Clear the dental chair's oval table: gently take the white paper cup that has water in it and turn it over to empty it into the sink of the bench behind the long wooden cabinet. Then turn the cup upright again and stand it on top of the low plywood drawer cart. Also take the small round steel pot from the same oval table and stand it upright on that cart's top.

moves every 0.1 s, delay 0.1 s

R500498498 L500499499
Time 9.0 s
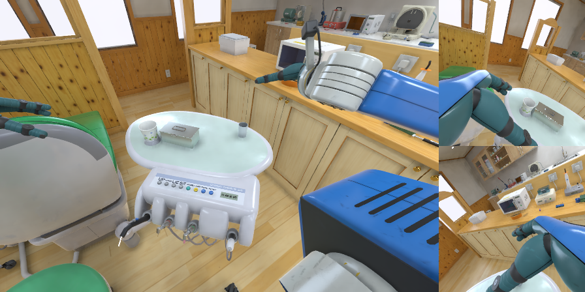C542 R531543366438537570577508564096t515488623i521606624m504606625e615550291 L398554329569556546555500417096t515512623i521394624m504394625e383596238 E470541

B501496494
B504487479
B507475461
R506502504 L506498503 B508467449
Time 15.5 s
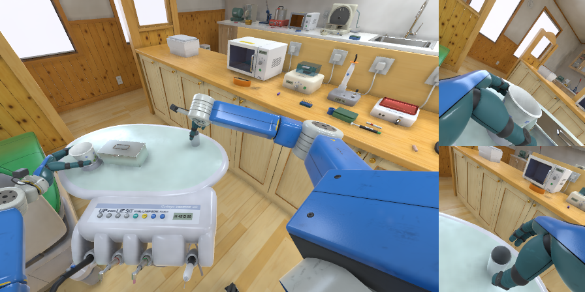C542 R471610394465593514536500593068t515506625i521589626m504589625e559575337 L371614363569521569571500430094t515507624i521399625m504397625e403612243 E470541

R495517504t500503500i500498500m500498500 L511505509500510500500m500505500
R495515503t500495500 L509503506500508500500t500496500i500504500m500505500
R497509502 L505501503t500499500i500501500m500501500
L502499501500502500500t500490501i500507501m500503500
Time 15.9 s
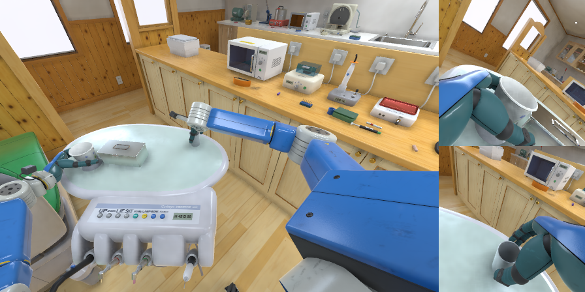C542 R469617396465593514536500593060t515511625i521586626m504586625e556578336 L376616366578521560561500421082t515502625i521405625m504403625e401604251 E470541

Lt500499500i500501500m500501500
Lt500492500i500505500m500504500
Lt500504499i500497499m500501500
Lm500501500
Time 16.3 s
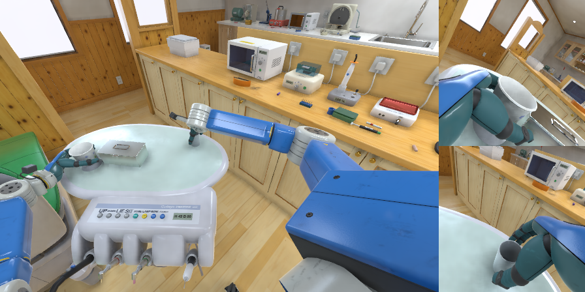C542 R469617396465593514536500593063t515508625i521586626m504586625e556579336 L376616367578521559560500420073t515496625i521409626m504405625e401603252 E470541

hold
L501497497
hold
hold
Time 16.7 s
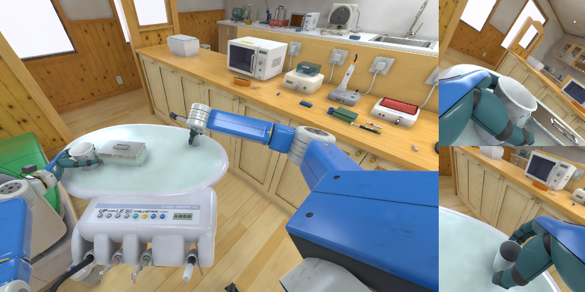C542 R469617396465593514536500593063t515508625i521586626m504586625e556579336 L376616366578521559560500420079t515500624i521406625m504406625e401603252 E470541

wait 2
Rt500504500i500496500m500495500
hold
Rt500504500m500495500
Rt500504500i500496500m500495500
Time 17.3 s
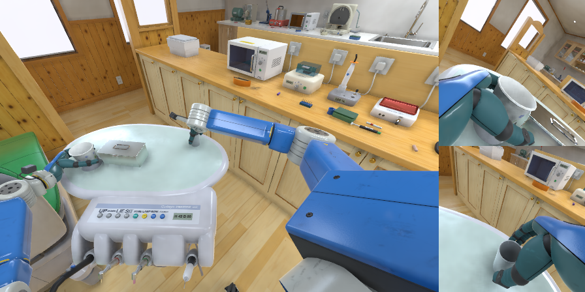C542 R469617396465593514536500593058t515510625i521583626m504583625e556579336 L376616366578521559560500420079t515500624i521406625m504406625e401603251 E470541

Rt500504500i500496500m500495500
Rt500504500i500496500m500495500
Rt500504500i500495500m500495500
Rt500504500i500495500m500495500
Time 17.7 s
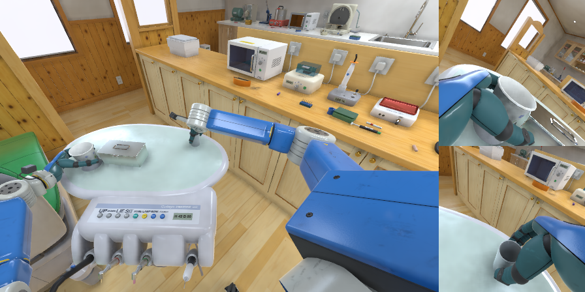C542 R469617396465593514536500593049t515514625i521579626m504577625e556579336 L376616366578521559560500420079t515500624i521406625m504406625e401603251 E470541

Rt500504500i500494500m500495500
Rt500504500i500494500m500495500
Rt500504500i500494500m500495500
Rt499500500i500494500m499500500
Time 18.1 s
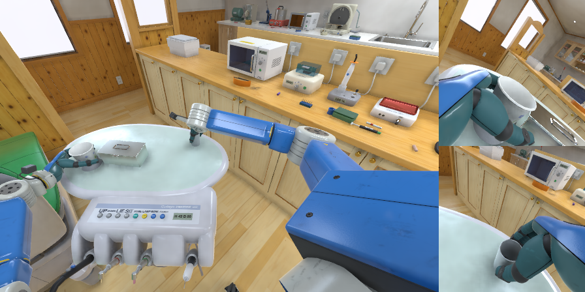C542 R469617396465593514536500593038t516518625i521573626m504571625e556579336 L376616366578521559560500420079t515500624i521406625m504406625e401603251 E470541

Rt500502500i500498500m500499500
Rt500508498i500496498m500498499
Rt501514498i500493498m500496499
Rt501512498
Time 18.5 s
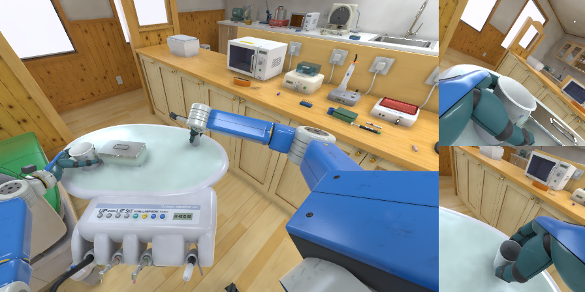C542 R469617396465593514536500593036t515518625i521570626m504570625e556579336 L376616366578521559560500420079t515500624i521406625m504406625e401603251 E470541

Rm500496499
Lt500494500i500506500m500505500
hold
Lt500494500i500506500m500505500
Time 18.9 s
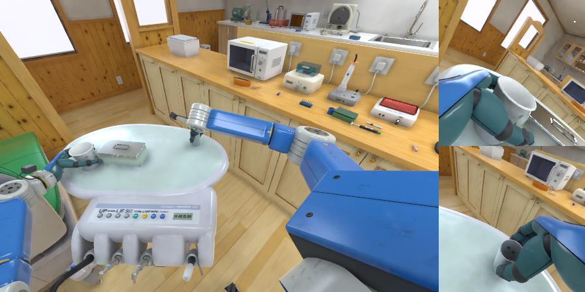C542 R469617396465593514536500593035t515520624i521570625m504570625e556579336 L376616366578521559560500420078t515500624i521407625m504407625e401603251 E470541

Lt500494500i500506500m500505500
Lt500495500i500506500m500505500
Lt500495500i500506500m500505500
Lt500495500i500506500m500505500
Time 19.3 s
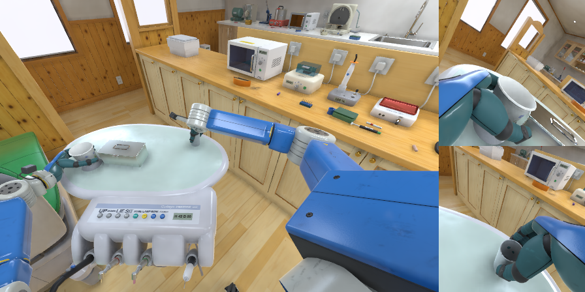C542 R469617396465593514536500593035t515520624i521570625m504570625e556579336 L376616366578521559560500420062t515492624i521415625m504413625e401603251 E470541

Lt500495500i500506500m500505500
Lt500496500i500500501m500505500
Lt500496500i500498500m500505500
Lt500496500m500505500
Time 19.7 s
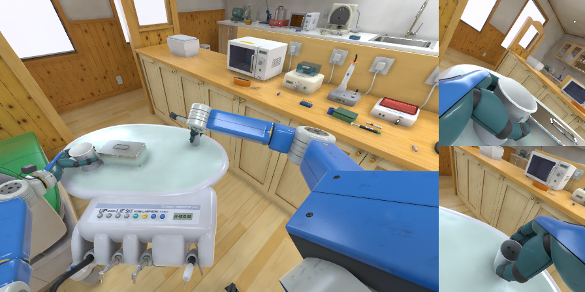C542 R469617396465593514536500593035t515520624i521570625m504570625e556579336 L376616366578521559560500420051t515487624i521421625m504419625e401603251 E470541

Lt500496500m500505500
Lt500496500m500505500
Lt500496500m500505500
Lt500501500m500505500
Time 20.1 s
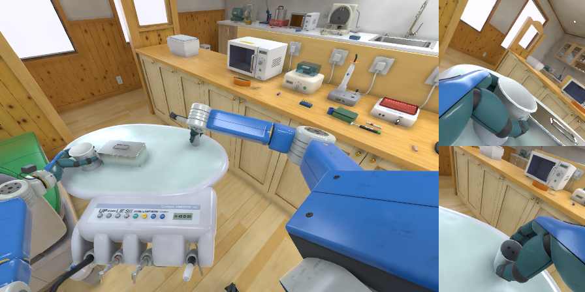C542 R469617396465593514536500593035t515520624i521570625m504570625e556579336 L376616366578521559560500420045t516482624i521418625m504425625e401603251 E470541

Lt500498500i500502500m500501499
Lt500494499i500505500m500501499
hold
Lt500494499i500504500m500502500
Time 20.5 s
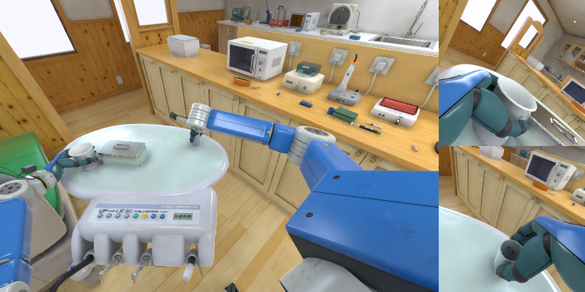C542 R469617396465593514536500593035t515520624i521570625m504570625e556579336 L376616366578521559560500420042t516481624i521420625m504427625e401603251 E470541

Li500503500m500503500
Li500503500
Lt500495500i500503500m500503499
Lm500503499
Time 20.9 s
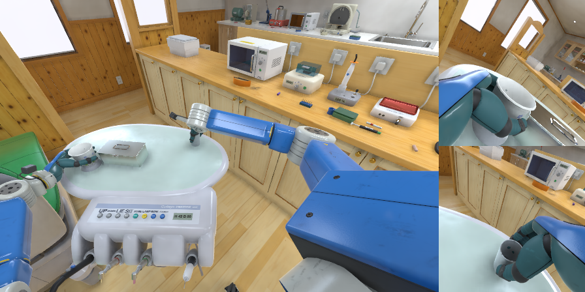C542 R469617396465593514536500593035t515520624i521570625m504570625e556579336 L376616366578521559560500420038t515479624i521423625m504428625e401603251 E470541

Li500503500m500503499
R500494499 L500493499
R500487499 L500483499
R499477496 L501472498t501495500i500503500m500504500
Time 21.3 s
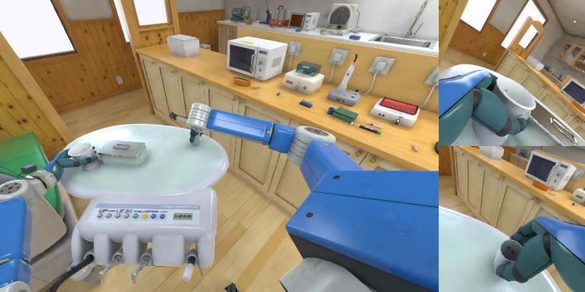C542 R469617396465593514536500593035t515520624i521570625m504570625e556578336 L376615366578521559560500420036t515478624i521424625m504429625e401603251 E470541

R498468492e499485505 L501465497
R495465483500499500500 L504464491500497500500
R491467472500498500500 L510463481500492500500t500494499
R486472461500497500500 L518466468501487499500
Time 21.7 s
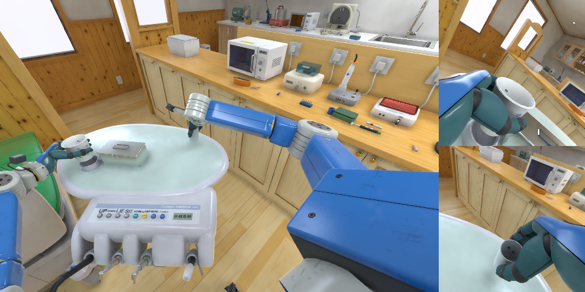C542 R468607394465592514536500593035t515520624i521570625m504570625e556574337 L376604366577521560561500421034t516477624i521425625m504430626e400604249 E470541

R484475456 L525468458502484499500e518540456
R484477454500498499500t502511498i500492498 L528471453502482499500e529539459
R484478454499498500500t502513498m500495499 L529472453502481499500e536535466
R484479455499497500500t502514497i499490498 L529472453502480499500i500504500m500504499e532528468
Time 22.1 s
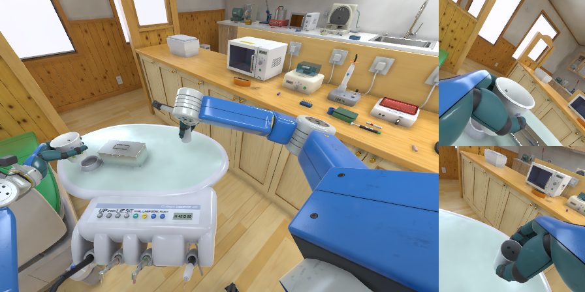C542 R462597376464593513533499594034t516520624i521569625m504570625e552572339 L385592351561520576578500437033t515476624i521425625m504430626e410622230 E470541

R484479455500497500500t501515497 L529473454502481499500e524521468
R484479456500497499500t501514497i499491498e479487505 L529473453502481499500e518516470
R484478455t501512498i500492498e480473507 L529473453502481499500e515512474
R485480459500498500500t500511498e482465507 L528474455502481499500e511508479
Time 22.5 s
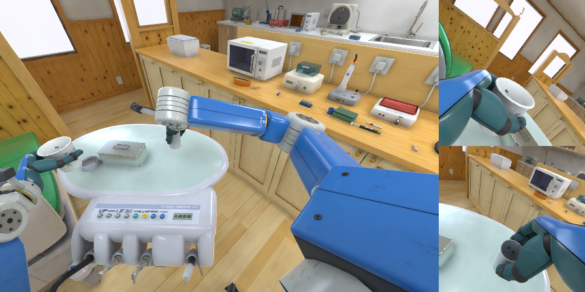C542 R457591361464593512530500596034t516520624i521569626m504569625e546570340 L394583336542518589590501457031t515476624i521427625m504431625e417628221 E470541

R488483465500498500500t500512498e484467505 L525477461501484499500e505504486
R492488475t501514497i500491498m501495498e488477503 L518483472501488499500e501501492
Rt501513497 L509491486e499500498
R499497496t501510498i499493498m501496498 Le499499500
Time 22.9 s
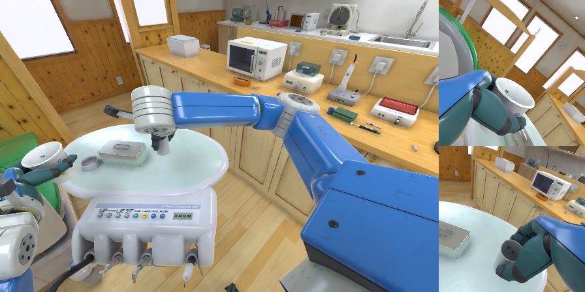C542 R452584348464593511528499596034t516520624i521569625m504569625e540558343 L402575321522516596597500478031t515475624i521427625m504432625e420631214 E470541

hold
hold
Ri500494499m500497499
Lt501495499m500504499
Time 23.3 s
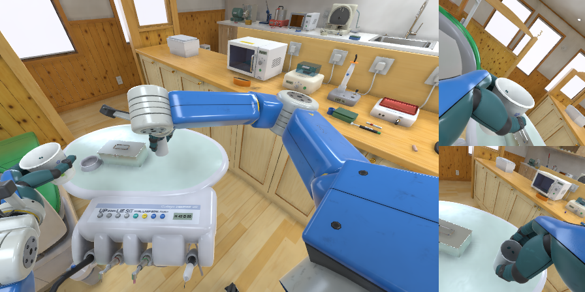C542 R452584347464593510527500596034t516520624i521569625m504569625e539557342 L403574320521516597598500479031t515475624i521427625m504432625e420630214 E470541

B499498499
B496495497
B492490493
B487484489
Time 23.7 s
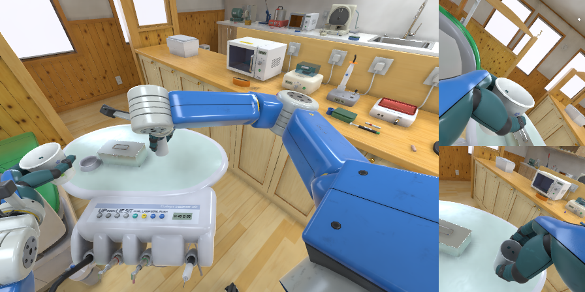C542 R452584347464593510527500596034t516520624i521569625m504569625e540557342 L403575320521516597598500479030t516475624i521427625m504432625e421630214 E470541

B482478485
B478473482
B474468478
L503498499500499500500 B469464475
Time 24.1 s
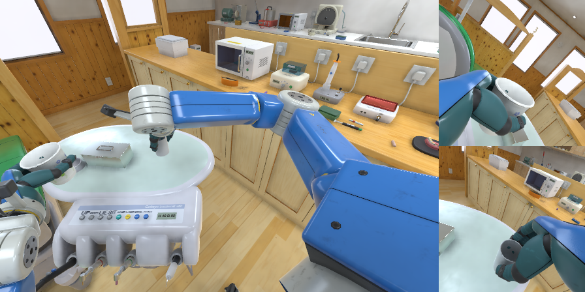C542 R452584347464593511527500596034t516520624i521569625m504569625e541557343 L404574320521516597598500479029t516474624i521427625m504432625e421630214 E470541

B466460472
B462456470
B460453467
B456450465
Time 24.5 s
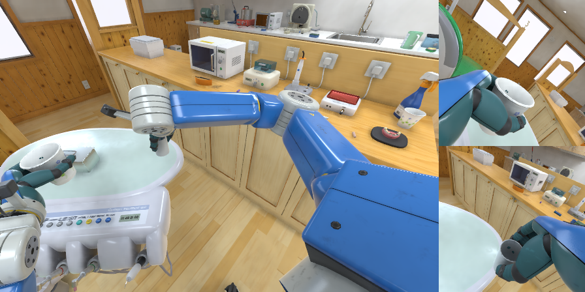C542 R452584347464593510527500596034t516520624i521569625m504569625e540557343 L403574320520516597598500480029t516474624i521427625m504432625e421631214 E470541

B454447463
B452445461
B451443460
B450443460
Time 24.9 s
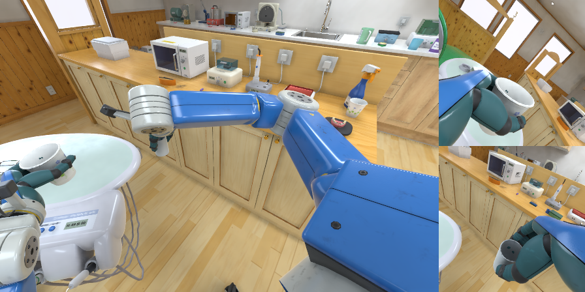C542 R452584347464593510527500596034t516520624i521569625m504569625e540557342 L403575320520516597598500480029t516474624i521427625m504432625e421631214 E470541

B449441459
Li500503499 B450443460
B450443460
B451445461
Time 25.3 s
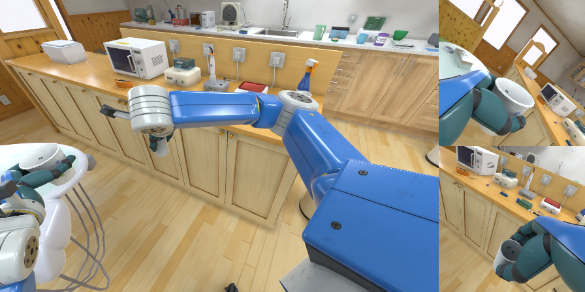C542 R452584347464593510527500596034t516520624i521569625m504569625e539557342 L403574320520516597598500480029t516474624i521428625m504432625e421631214 E470541

B453446462
B455447463
B457449465
B459452467
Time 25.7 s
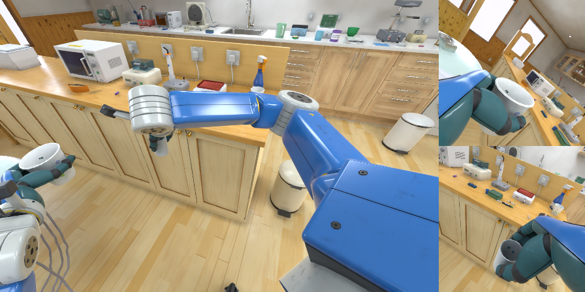C542 R451584347464593510527500596034t516520624i521569625m504569625e539557342 L403574320520516597598500480028t516474624i521429625m504433625e420631214 E470541

B463457470
B466461472
B470465475
B475470479
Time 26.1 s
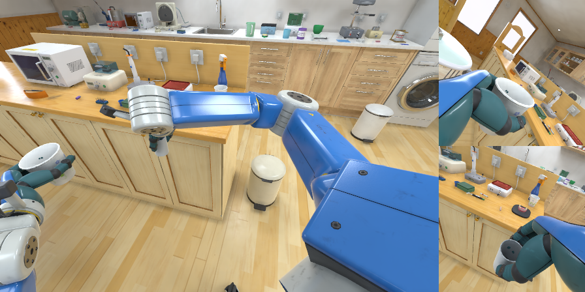C542 R451584347463593510527500596034t516520624i521569625m504569625e538557342 L403574320520516597598500480028t516474624i521429625m504433625e419631214 E470541

B479475482
B483479486
B487484490
B492491494
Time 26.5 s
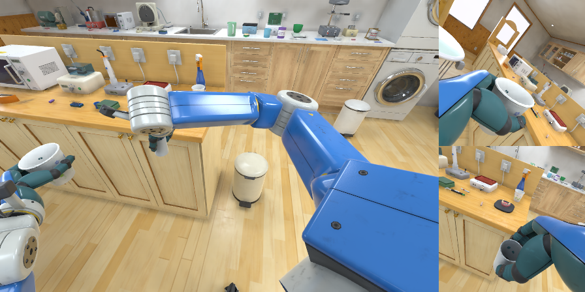C542 R451584347464593510527500596034t516520624i521569625m504569625e538557342 L402574320520516597598500480028t516474624i521429625m504433625e420631214 E470541

B496496496
B499494498
B500486497
B499476495
